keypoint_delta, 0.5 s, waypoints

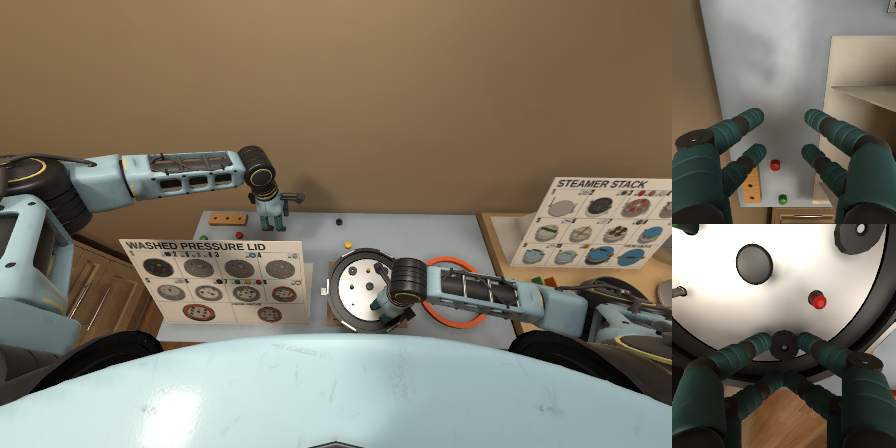R 147 642 101, 4 100 -7, 88 0 47, 19, tips 19 -18 129, 19 18 131, -19 6 127, -19 -7 127. L -170 574 338, 0 100 0, -3 0 -100, 34, tips 18 25 131, 19 -25 131, -19 -25 131, -19 25 131. Base. Head 0 60. Camera 730, 0 87 49, 100 0 0

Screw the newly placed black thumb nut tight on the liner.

R504498503536501490483501540t500498500i500502499m500503500r500497500 L500500499500499505500499496t500501500i500500500m500500500r500500500 B500500500
